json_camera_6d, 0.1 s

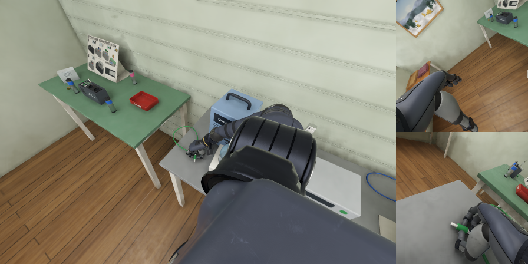R -16 150 912, -4 75 66, -98 -16 13, 3, tips 17 34 106, 18 58 107, 7 45 63, -10 42 56, -22 41 51. L -438 218 166, 0 64 77, 85 41 -34, 96, tips 15 12 123, 21 -106 124, 4 -106 125, -13 -107 122, -28 -104 102. Base. Head -58 50. Camera 790, 0 -64 -77
{"right": {"position": [-0.016, 0.150, 0.912], "rotation": [-0.209, 0.642, -0.738, -0.977, -0.164, 0.134], "gripper": 0.003, "thumb": [0.017, 0.034, 0.106], "index": [0.018, 0.058, 0.107], "middle": [0.007, 0.045, 0.063], "ring": [-0.010, 0.042, 0.056], "little": [-0.022, 0.041, 0.051]}, "left": {"position": [-0.438, 0.218, 0.166], "rotation": [0.531, -0.649, 0.545, 0.847, 0.406, -0.342], "gripper": 0.096, "thumb": [0.015, 0.012, 0.123], "index": [0.021, -0.106, 0.124], "middle": [0.004, -0.106, 0.125], "ring": [-0.013, -0.107, 0.122], "little": [-0.028, -0.104, 0.102]}, "base": [0.000, 0.000, 0.000], "head": [-1.011, 0.872]}

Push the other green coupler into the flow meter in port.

{"right": {"position": [-0.020, 0.159, 0.906], "rotation": [-0.216, 0.607, -0.765, -0.975, -0.170, 0.140], "gripper": 0.000, "thumb": [0.018, 0.038, 0.104], "index": [0.019, 0.053, 0.105], "middle": [0.007, 0.045, 0.063], "ring": [-0.010, 0.042, 0.056], "little": [-0.021, 0.041, 0.051]}, "left": {"position": [-0.438, 0.218, 0.166], "rotation": [0.531, -0.649, 0.545, 0.847, 0.406, -0.342], "gripper": 0.096, "thumb": [0.015, 0.012, 0.123], "index": [0.021, -0.106, 0.124], "middle": [0.004, -0.106, 0.125], "ring": [-0.013, -0.107, 0.122], "little": [-0.028, -0.104, 0.102]}, "base": [0.000, 0.000, 0.000], "head": [-1.008, 0.871]}
